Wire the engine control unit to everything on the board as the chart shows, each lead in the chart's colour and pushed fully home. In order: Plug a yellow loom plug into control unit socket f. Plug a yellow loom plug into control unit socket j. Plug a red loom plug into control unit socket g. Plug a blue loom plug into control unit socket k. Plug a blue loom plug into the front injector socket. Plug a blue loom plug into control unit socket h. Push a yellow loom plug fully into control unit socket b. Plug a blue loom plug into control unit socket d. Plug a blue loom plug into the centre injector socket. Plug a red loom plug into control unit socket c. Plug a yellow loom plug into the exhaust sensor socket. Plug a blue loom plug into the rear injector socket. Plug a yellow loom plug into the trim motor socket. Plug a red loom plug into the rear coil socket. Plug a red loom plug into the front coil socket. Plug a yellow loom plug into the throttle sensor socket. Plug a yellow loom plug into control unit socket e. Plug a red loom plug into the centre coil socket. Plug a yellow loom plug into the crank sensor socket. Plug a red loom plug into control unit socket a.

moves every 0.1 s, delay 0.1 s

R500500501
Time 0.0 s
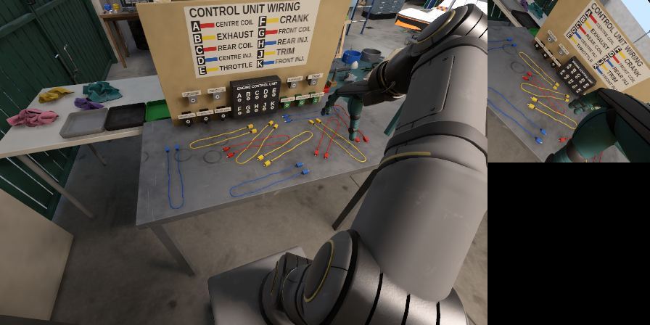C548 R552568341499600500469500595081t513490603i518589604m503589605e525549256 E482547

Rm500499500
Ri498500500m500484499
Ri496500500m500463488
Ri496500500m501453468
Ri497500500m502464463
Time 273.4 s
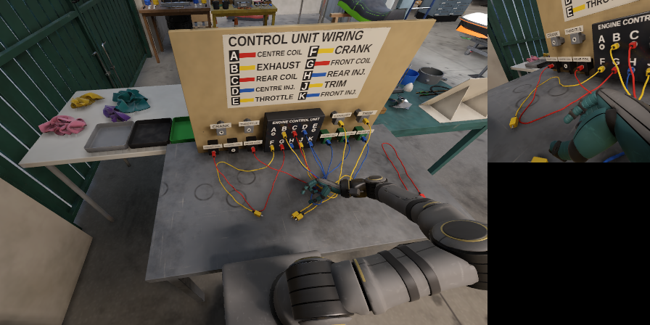C549 R559659344427557462454500589018t512518604i513561606m505536562e594589276 E492549

R505524495
R499516498500498500500
hold
hold
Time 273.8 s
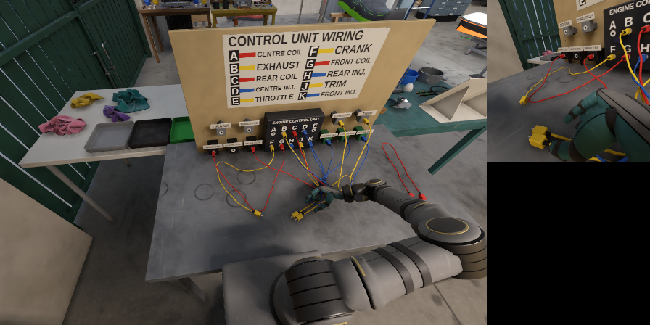C549 R562667340432556454444500583018t512518604i513561606m505536562e596596281 E492549

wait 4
R499500501
hold
hold
hold
R499503494
R498507488500501500500
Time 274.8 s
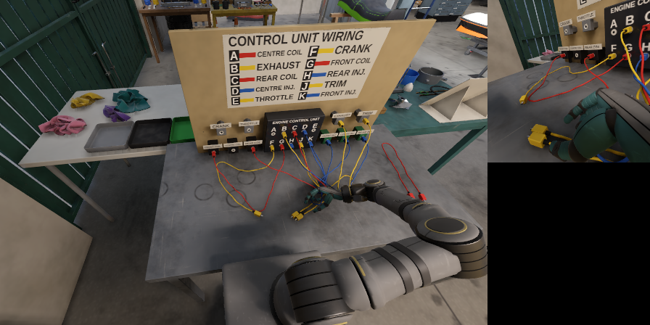C549 R562668341432557454444500583018t512518604i513561606m505536562e595596281 E492549

R497513484500502500500
R495516486
R495516491499501500500
R496514495
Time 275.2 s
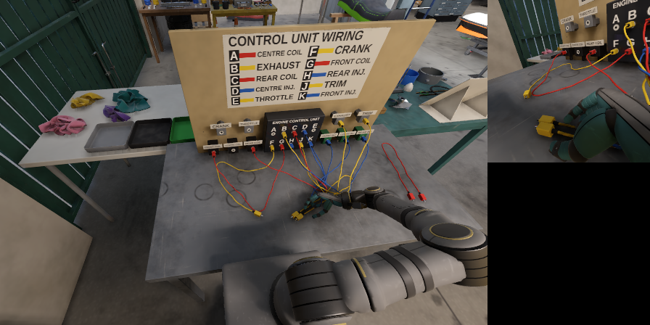C549 R561671336431557455445500584018t512518604i513561606m505536562e596597278 E492549

R499508494
R502504491
R504501488
R505501487
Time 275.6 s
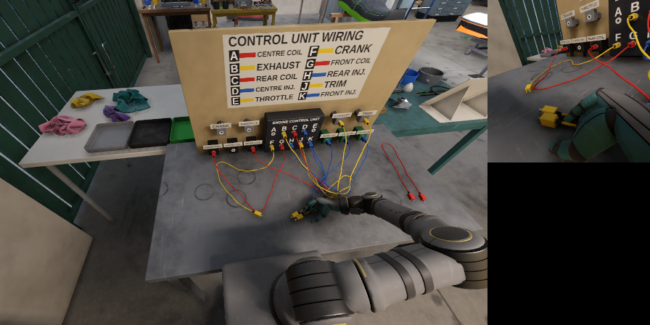C549 R560675333431556455446501584018t513518604i513562606m505536562e597598277 E492549

R505501488
R504500489t499499500i499499499
R503493495i499498499
R503485504
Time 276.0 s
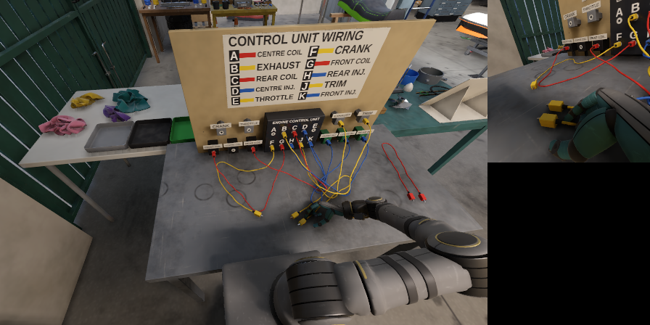C549 R562675328431556455446501584018t513518604i513562605m505536562e597596273 E492549

R509479517
R515480525500500500500i500500501
R516485525
R513490520
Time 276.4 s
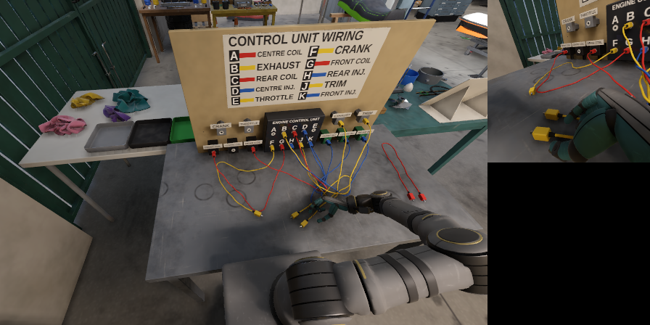C549 R565669333431557455446501584018t512518604i512561605m505536562e596594276 E492549

R508495511
hold
hold
hold
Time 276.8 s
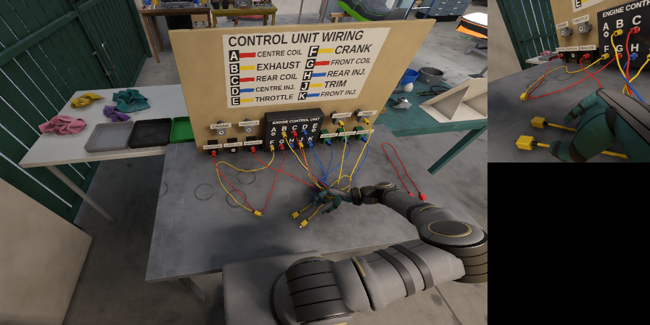C549 R569666338431556455446501584019t512518604i512561606m505536562e596596279 E492549

hold
R493501496500497500500
R485502490500494500500
R476505483500491500500
R471508479500490500500
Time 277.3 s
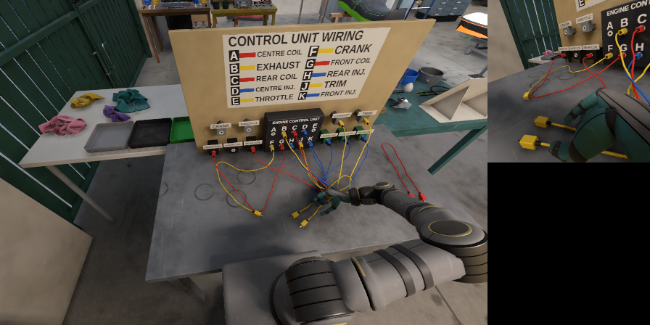C549 R567667336432556453443501582019t512518604i512561606m505536562e596595279 E492549

R473513480500492500500
R479517483t500502500i500496499
R486518488i501495499
R491515492t501507499i501490498m500500498
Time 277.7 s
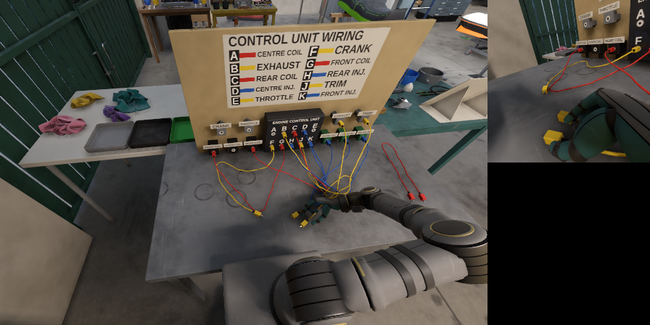C549 R558671329437556446435500576018t512518604i513561606m505536562e596594278 E492549

R495509496t500500501i499500500m501500500
Rt500505499i500496499m500500499
Rt499499501i499503501m500500501
Rt499501500i500500501
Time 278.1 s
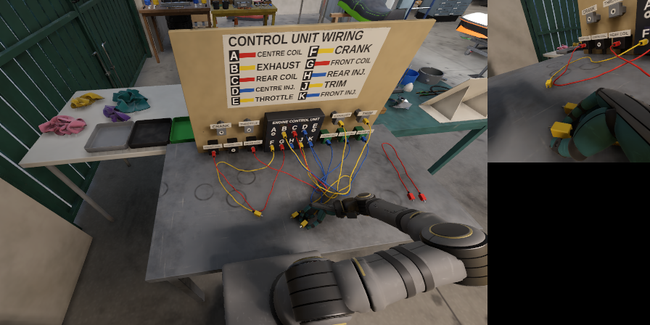C549 R555675327437556446435500576011t514522604i513555605m505536561e596596278 E492549

Rt499503501i500498501
Rt499504500i500496500
Rt499505500i500495500
Rt499506500i500494500
Rt499505500i500495500
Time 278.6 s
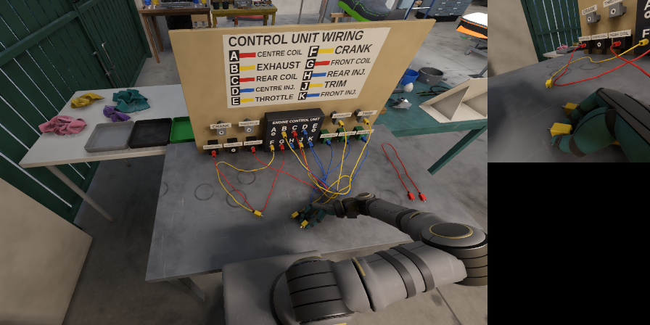C549 R555675327437556446435500576006t514526605i513552606m505536562e596596278 E492549

Rt499503499i500496499
Rt500509496i502491496m500500498
R499499501t501516494i503484493m500500497
R496490501t502524490i504477489
R491479503500501500500t501519493i502483493m500500497
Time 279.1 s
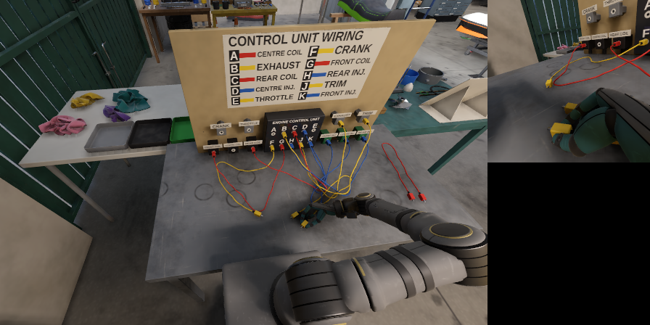C549 R555675327437556446435500576003t514527604i514549605m505536560e596596278 E492549

R480469506500503500500t501511496i501490496m500500497
R467464510500504500500e492474491
R456465513500505500500t501514495i502487495m500500497
R450469515500505500500t502517494i503484493
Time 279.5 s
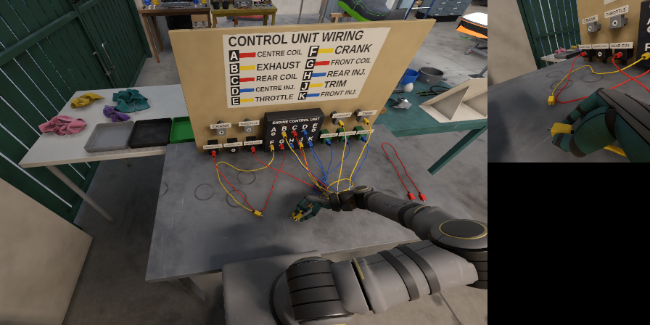C549 R544662330436557449438501579003t513527604i513550605m505536557e593586275 E492549

R447473517500506501500t502519493i504482492m500500498
R446475518500506501500t502522492i504479491m500500498
R446477518500507501500t502524490i502477489
R446478519500507500500t504524489i499476487m500501498
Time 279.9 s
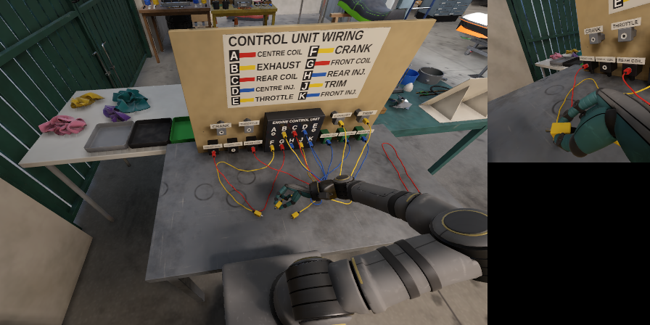C549 R527653335432557453443501582002t511529604i517549605m505537554e590581277 E492549

R445480520500509500500t507524489
R445480520500510500500i503476488
R445482520500512501500
R445482520500513501500
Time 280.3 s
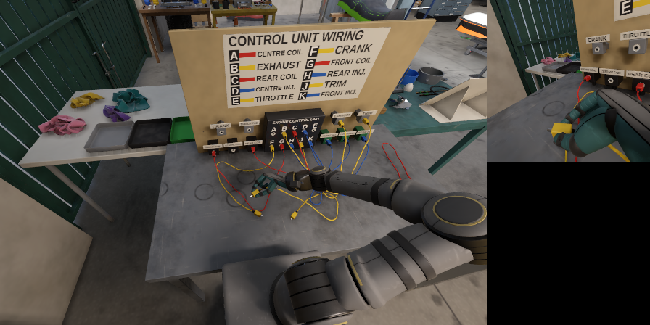C549 R507646342428557460452501588003t513528604i515549605m505537553e587577282 E492549

R445483521500514501500
R446482521501515500500
R447482522501517500500
R450481524501520500500
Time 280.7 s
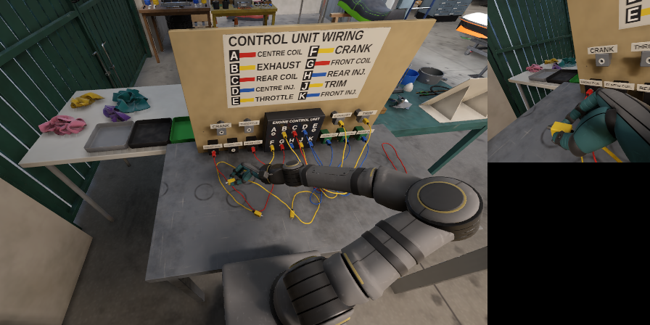C549 R487640350422557473468501595003t515528604i514549605m505538553e584577290 E492549

R463482525500524501500
R480484524500527501500
R500487522501529501500
R513489520501530500500
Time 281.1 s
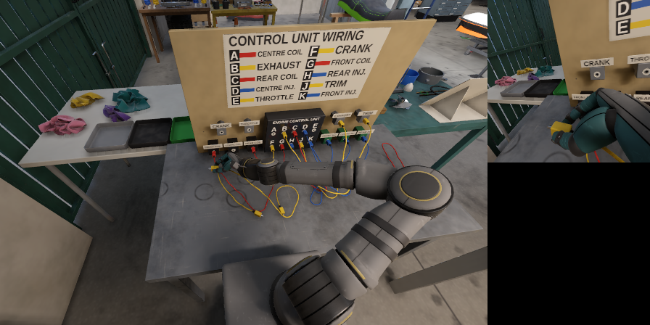C549 R475634359418557497497501600003t516528604i514549605m505538553e580581299 E492549

R520491519501530500500
R522492518500530500500
R523493519500530500500
R523494519500530500500
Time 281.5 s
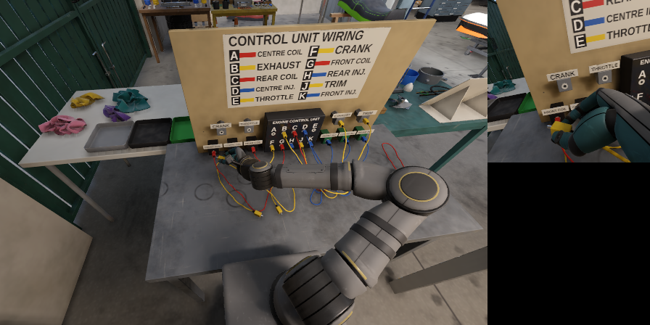C549 R481631367422557527534501594003t516528604i514549605m505538553e580583301 E492549

R523496520501530500500t501524490i504476488e485495513
R522497520501529500500e483497516
R522500521500529500500
R522502521500530500500
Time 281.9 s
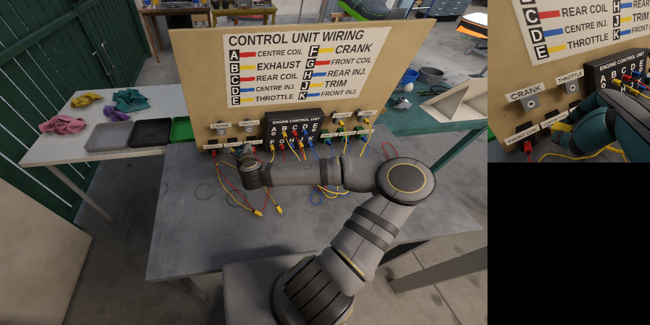C549 R490629375437556554565501576003t516528604i513549605m505537553e575581305 E492549

R522505522500530500500
R522505523500530499500
R522505524500530499500e472508523
R521505527500529500500
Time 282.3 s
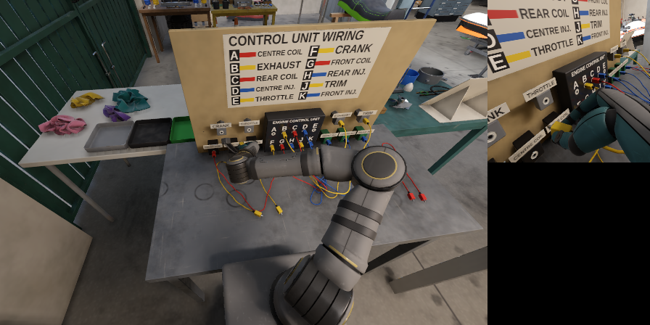C549 R499630383461556573588501547003t516528604i513549605m505537553e566580312 E492549

R518508533500526500500t500524489
R514509538500522500500
R507508535500514500500
R502505527
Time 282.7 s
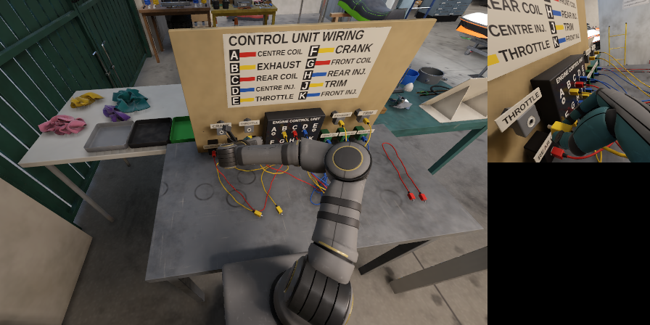C549 R506633397487557581599501516003t516528604i513549605m505537553e554586321 E492549

R500503516
Rt499521491i504478490
R501500502500500500500t498513495i503486494
Rt498510497i502489496
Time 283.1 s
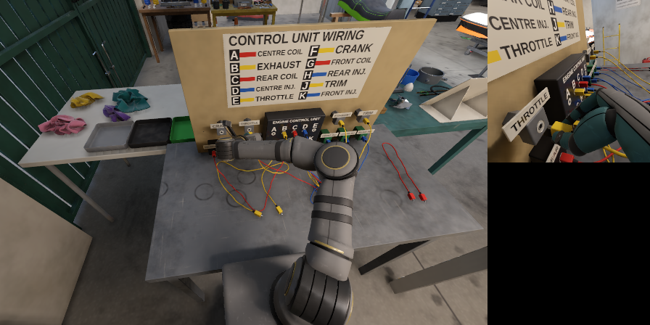C549 R506634401488556582599501514003t515528604i514550605m505537553e552587323 E492549

hold
hold
hold
hold
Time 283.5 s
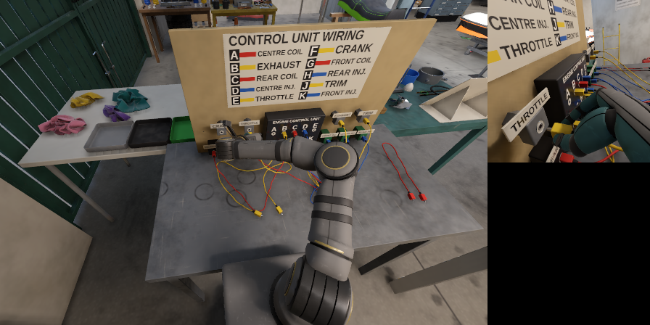C549 R506634401488557582599501514004t513527604i514550605m505537553e552587323 E492549

hold
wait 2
R501499505494502499500
R501498510489503498500t502510497i501491497
R500498511490502498500t502509497i501492497
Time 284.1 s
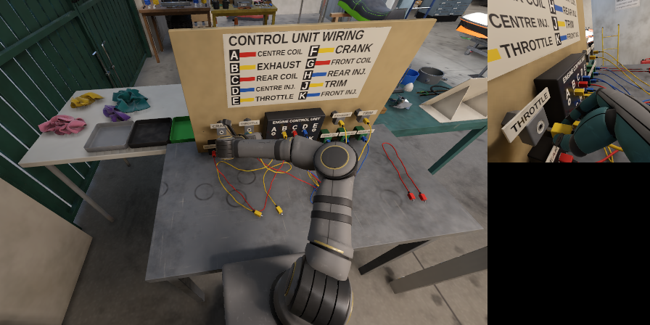C549 R506634402489560579599501513004t513527604i514550605m505537553e552587323 E492549

R500499509494501499500t502508498
R500499507i501493498
R500499506
R500499504t501508498
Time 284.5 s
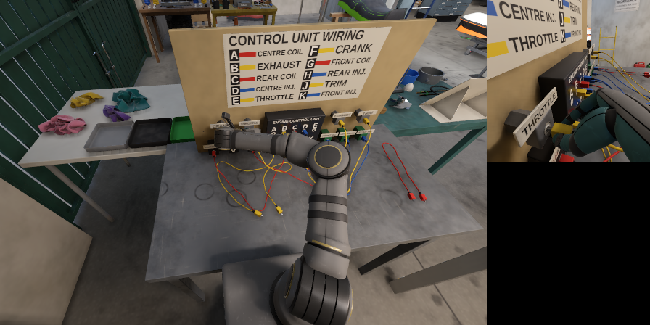C549 R506634405491566575599500511004t513527604i514550605m505537553e549588324 E492549

Rt502509497i501491497
Rt503510497i502489496
Rt503512497i502488496
Rt503513496i502487495
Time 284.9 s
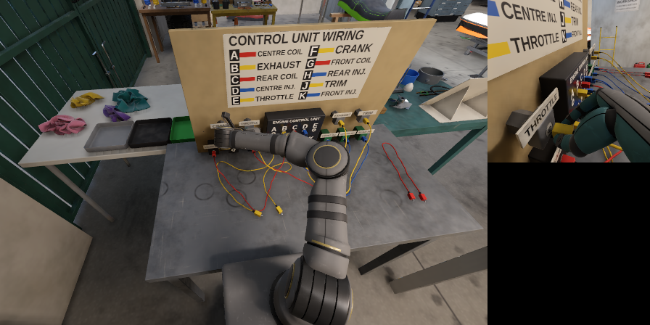C549 R506634406491566575599500511004t512527604i514550605m505537553e548588324 E492549

Rt504515495i502485494
R500500502t504520492i503481491
R499499504t505522491i504478490
R497499506t505522491
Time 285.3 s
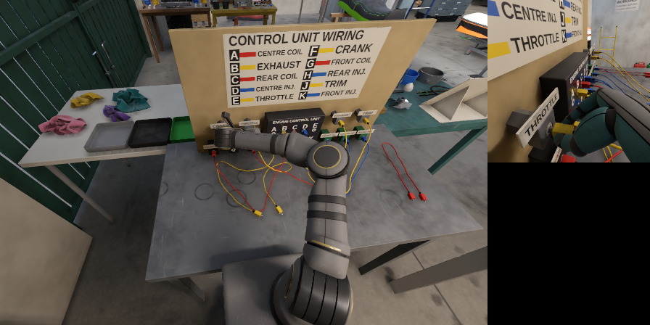C549 R506634406491566575599500511003t512528604i514550605m505537553e548588324 E492549

R496499508
R497499508
R498500509
R498500509
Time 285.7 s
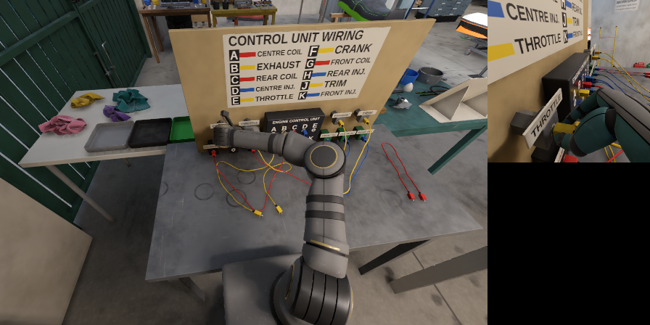C549 R505634408492566575599500511002t512529604i513550605m505537553e546589325 E492549

R498500508
R499500507
hold
hold
R500500502e503503501
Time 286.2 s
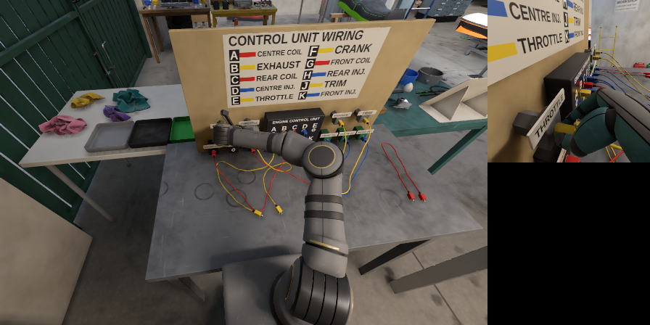C549 R505634409492566575599500511002t511529604i513550605m505537553e546589326 E492549

R500500498t505516494i503483493
R500501498t502506498i501494498
R500500499t499500500i500501500
Rt499499500i500501500
